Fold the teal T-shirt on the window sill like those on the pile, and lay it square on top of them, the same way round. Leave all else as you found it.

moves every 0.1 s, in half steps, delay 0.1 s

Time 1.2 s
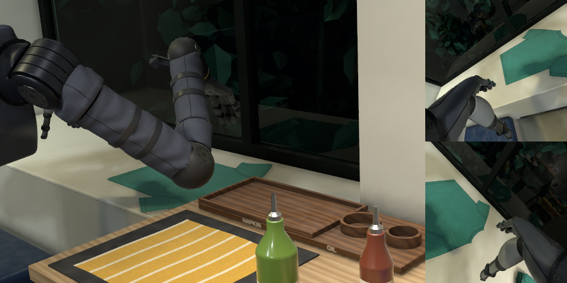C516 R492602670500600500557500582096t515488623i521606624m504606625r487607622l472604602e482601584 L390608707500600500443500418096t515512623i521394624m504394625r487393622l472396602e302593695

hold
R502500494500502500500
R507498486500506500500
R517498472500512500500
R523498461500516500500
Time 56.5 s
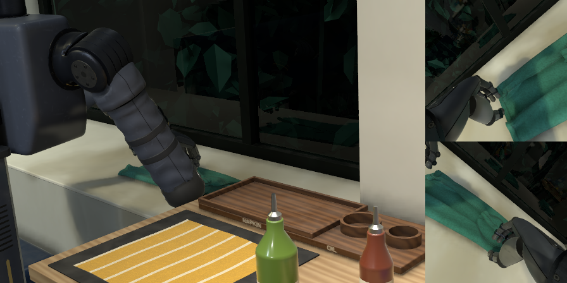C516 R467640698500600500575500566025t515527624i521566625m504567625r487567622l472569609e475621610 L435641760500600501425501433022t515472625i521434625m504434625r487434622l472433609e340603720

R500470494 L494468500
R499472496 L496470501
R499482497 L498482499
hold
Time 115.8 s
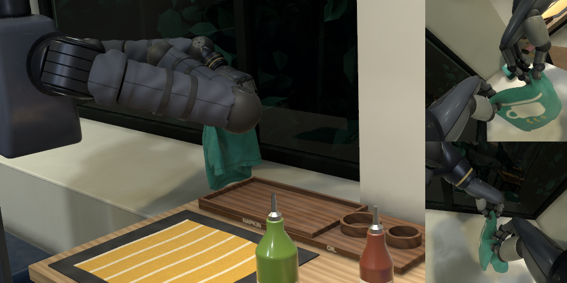C516 R490600682499595532596492528000t517544622i521560625m504558625r487554622l472556609e507576593 L511604699520595478437530572002t515456621i517439626m504440625r487447622l472446609e410564738

R479500533500490500500 L473500539499490502500 B500500476
R478500532500490500500 L473500539499490502500 B500500476
R478500532500490500500 L472498541500492500500 B500500476
R477500534502490501500 L470498542498492499500e457494525 B500500476
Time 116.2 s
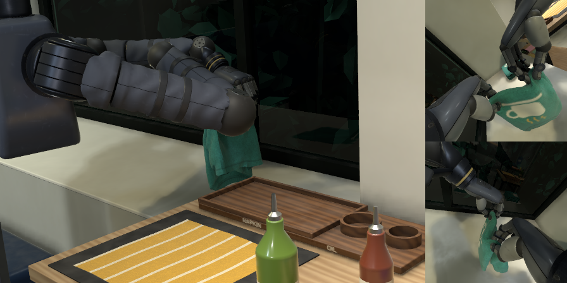C516 R491600682499595531596492528000t517544622i521560625m504558625r487554622l472556609e504577591 L511604699519596477437530572002t515456621i517439626m504440625r487447622l472446609e411565741

R476500536502490501500 L470500542500490500500 B500500475
R476498536500490500500e495494532 L472500543500490500500 B500500475
R477498534500492500500e495492532 L472500541500490500500 B500500475
R476500536500490500500e495494532 L470500542500490500500 B500500475
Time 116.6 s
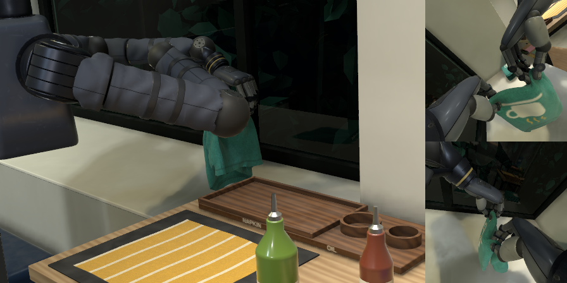C516 R491600682499595532596492527000t517544622i521560625m504558625r487554622l472556609e501577589 L511604699519595477437530572002t515456621i517439626m504440625r487447622l472446609e412564744

R476500536500490500500 L469500544500490500500 B500500475
R476498536500490500500 L469500544500490500500 B500500476
R476498536500490500500 L470498542500490500500 B500500476
R476500536500490500500 L470498542500490500500 B500500476
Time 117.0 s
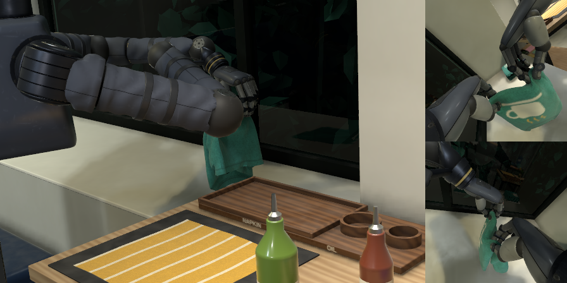C516 R491600682499595531596492527000t517544622i521560625m504558625r487554622l472556609e498576587 L511604699520595477437530572002t515456621i517439626m504440625r487447622l472446609e412563746

R477500534502490501500 L472500541500490500500 B500500476
R477500534502490501500 L472500541500490500500 B500500477
R477500534500490500500 L470500540499492502500e460488517 B500500477
R478500532500492500500 L470500540499492502500 B500500478
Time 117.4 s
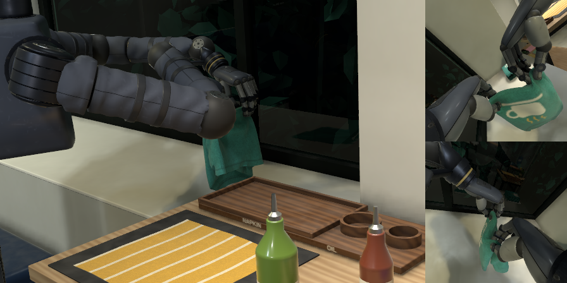C516 R490600682498595532596492528000t517544622i521560625m504558625r487554622l472556609e494576586 L511604699520595477437530571002t515456621i517439626m504440625r487447622l472446609e412563748

R479498533500492500500 L473500539500490500500 B500500479
R479500533500490500500e497492526 L473500539500490500500 B500500480
R480500531500492500500 L474500537500492500500 B500500481
R481498529501492498500 L476500536500492500500 B500500481
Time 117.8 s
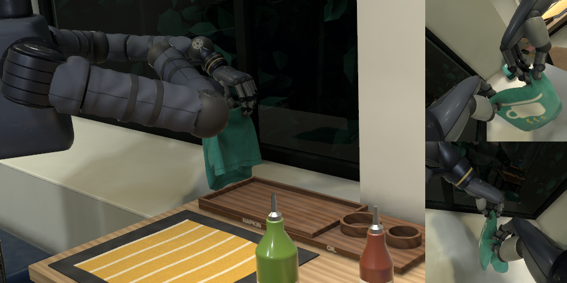C516 R490600683498595531596493528000t517544622i521560625m504558625r487554622l472556609e491575585 L511604699520595477436530571002t515456621i517439626m504440625r487447622l472446609e412561750

R481498527501492498500 L477498534500492500500 B500500482
R482498525502492501500 L478498530500494500500 B500500483
R482500525502492501500 L479500528500494500500 B500500485
R485500524500494500500 L479500528500492500500 B500500486
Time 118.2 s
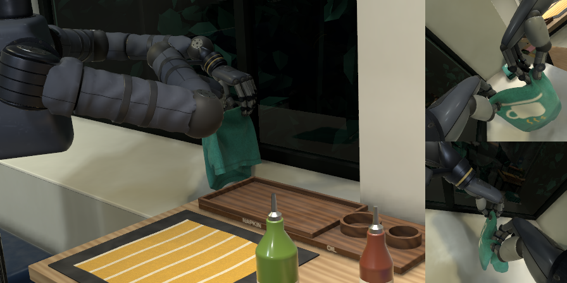C516 R490600683499595532596492528000t517544622i521560625m504558625r487554622l472556609e488575584 L510603700520595477437530571002t515456621i517439626m504440625r487447622l472446609e412560751

R485500522500494500500 L479500528500494500500 B500500487
R484498520500494500500 L482500525500494500500 B500500488
R487500519500494500500 L484500522500494500500 B500500489
R487500517 L486500520500496500500 B500500491
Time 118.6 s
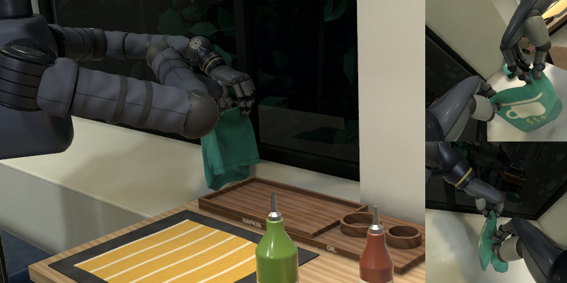C516 R489600684498595532595492529000t517544622i521560625m504558625r487554622l472556609e486575584 L510604701520595477436530570002t515456621i517439626m504440625r487447622l472446609e411559752

R490500516500496500500 L487498519500496500500 B500500492
R491500514500496500500 L487498517500496500500 B500500494
R491498512500496500500 L489500513500496500500 B500500495
R492498510e500492506 L492500510 B500500496
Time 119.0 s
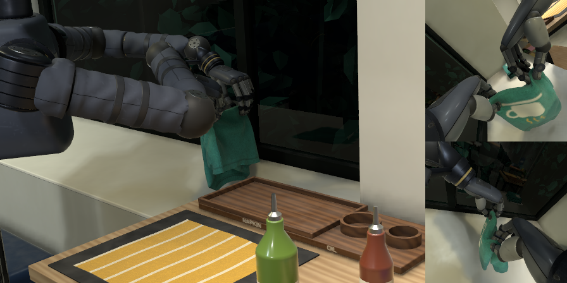C516 R489600685498595532595492530000t517544622i521560625m504558625r487554622l472556609e484575585 L509603702521595478435530570002t515456621i517439626m504440625r487447622l472446609e410557752

R495500507500498500500 L495500509500498500500
R496500505 L495500507
R497500503500498500500 L493500506500498500500
R497498503
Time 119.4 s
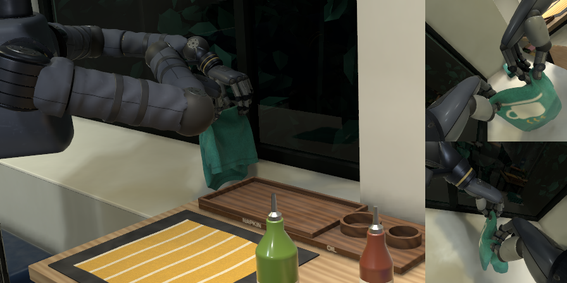C516 R488600686498595531595492531000t517544622i521560625m504558625r487554622l472556609e484574585 L508604703521595478435530569002t515456621i517439626m504440625r487447622l472446609e409557753

hold
R500500500 L500500500
hold
R500500500
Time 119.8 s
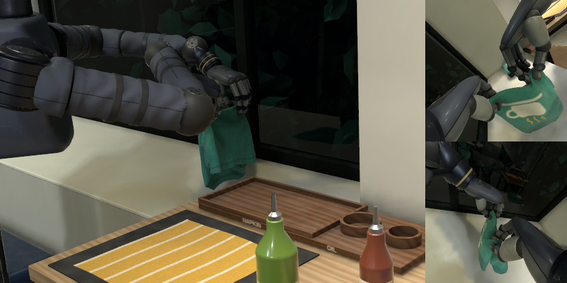C516 R488600686498595531595492531000t517544622i521560625m504558625r487554622l472556609e483574586 L508604704521595478434531569002t515456621i517439626m504440625r487447622l472446609e408556753

hold
hold
hold
hold
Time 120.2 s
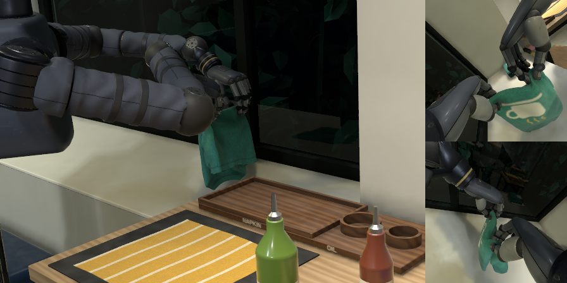C516 R488600686498595531595492531000t517544622i521560625m504558625r487554622l472556609e483574586 L508604704521595478434531569002t515456621i517439626m504440625r487447622l472446609e408556753

hold
hold
hold
B500500498
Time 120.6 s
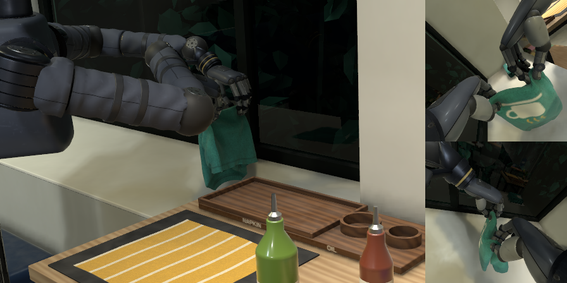C516 R488600686498595531595492531000t517544622i521560625m504558625r487554622l472556609e483574586 L508604704521595478434531569002t515456621i517439626m504440625r487447622l472446609e408556753

B503500489
B507500472
R503502497 L503500497 B511500455
R507502494 L507502494 B514499442
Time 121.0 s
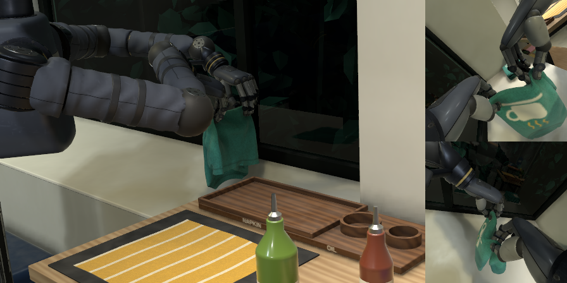C516 R493600681500595531596492526000t517544622i521560625m504558625r487554622l472556609e484574582 L514603698520595476438531572002t515456621i517439626m504440625r487447622l472446609e414556752

B515499437
B515499439
B513499447
B510500459
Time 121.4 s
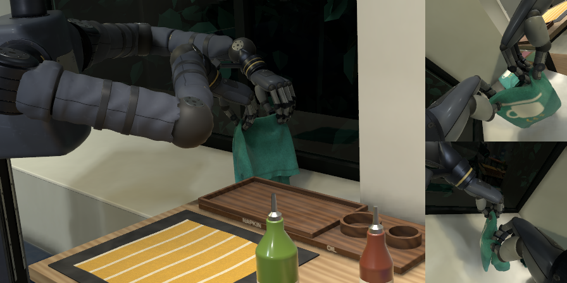C516 R510600660505595531599492508000t517544622i521560625m504558625r487554622l472556609e483574565 L534604672515595474452530582002t516456621i517439626m504440625r487447622l472446609e445557745

L497498501 B506500476
R497498503
R496498505 L496498505
hold
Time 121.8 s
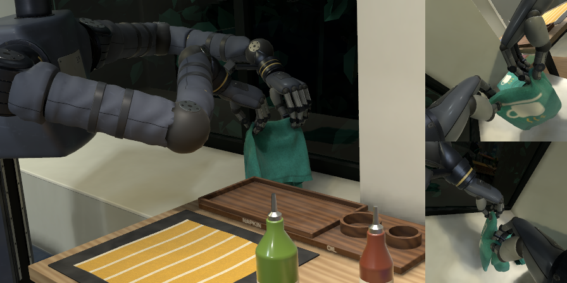C516 R515600652507595531600492502000t517544622i521560625m504558625r487554622l472556609e481574557 L540604663513595473458530585002t516456621i517439626m504440625r487447622l472446609e459557739

hold
hold
hold
hold
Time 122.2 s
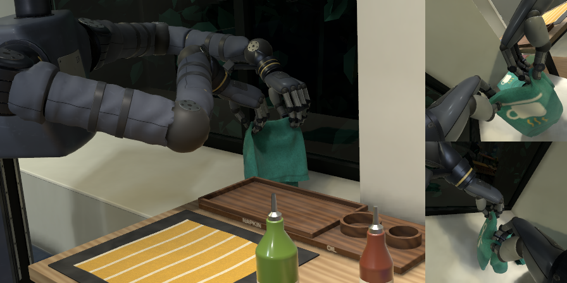C516 R515600653507595531600492502000t517544622i521560625m504558625r487554622l472556609e481574558 L539604664513595473457530585002t516456621i517439626m504440625r487447622l472446609e458556740

hold
hold
hold
hold
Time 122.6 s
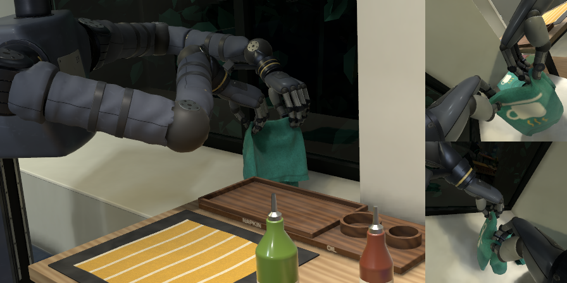C516 R515600653507595531600492502000t517544622i521560625m504558625r487554622l472556609e481574558 L539604664513595473457530585002t516456621i517439626m504440625r487447622l472446609e458556740

hold
hold
hold
hold
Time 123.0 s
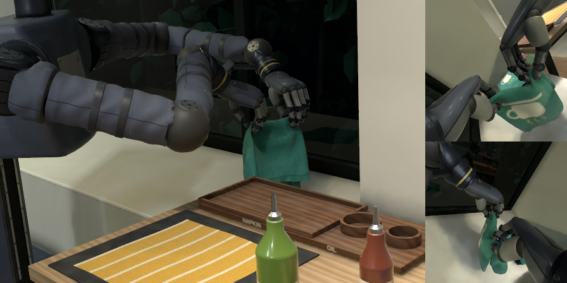C516 R515600653507595531600492502000t517544622i521560625m504558625r487554622l472556609e481574558 L539604664513595473457531585002t516456621i517439626m504440625r487447622l472446609e458556740

hold
hold
hold
hold
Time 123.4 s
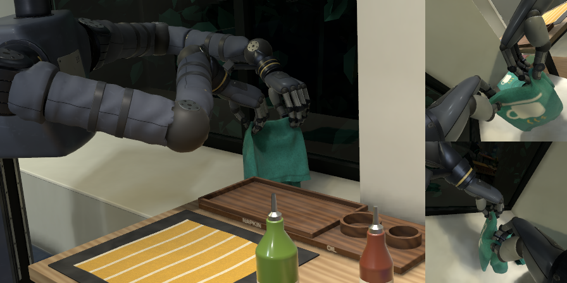C516 R515600653507595531600492502000t517544622i521560625m504558625r487554622l472556609e481574558 L539604664513595473457531585002t516456621i517439626m504440625r487447622l472446609e458556740

hold
hold
hold
hold
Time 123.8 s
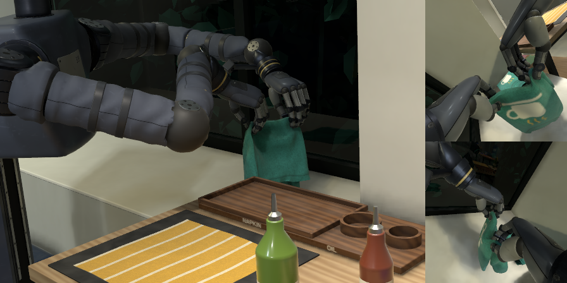C516 R515600653507595531600492502000t517544622i521560625m504558625r487554622l472556609e481574558 L539604664513595473457531585002t516456621i517439626m504440625r487447622l472446609e458556740

hold
hold
hold
hold
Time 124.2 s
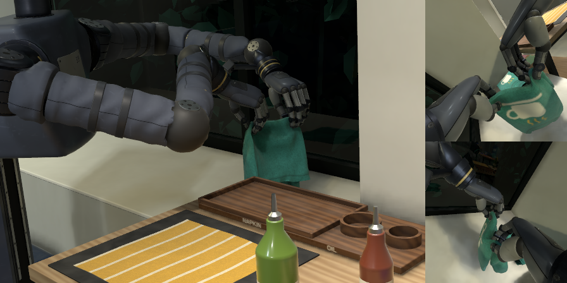C516 R515600653507595531600492502000t517544622i521560625m504558625r487554622l472556609e481574558 L539604664513595473457531585002t516456621i517439626m504440625r487447622l472446609e458556740

hold
hold
hold
hold
hold
